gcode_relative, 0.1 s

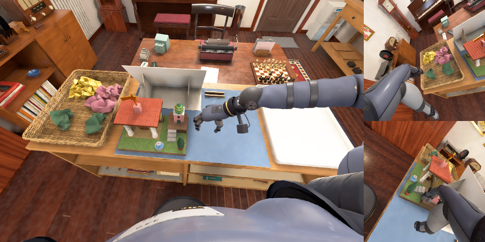R 405 -182 190, -1 1 -100, 42 91 1, 58, tips 15 10 125, 24 84 126, 6 83 125, -10 40 66, -21 39 59. L 398 463 465, 0 0 -100, -100 0 0, 96, tips 15 12 123, 21 -106 124, 4 -106 125, -13 -107 122, -28 -104 102. Base. Head -11 56. Camera 120 -14 714, 55 -11 -83, -20 -98 0

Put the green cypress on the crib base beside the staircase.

T1 G91 G1 X0.3 Y-12.0 Z-0.2 A-0.4 B0.0 C0.0 S58.1
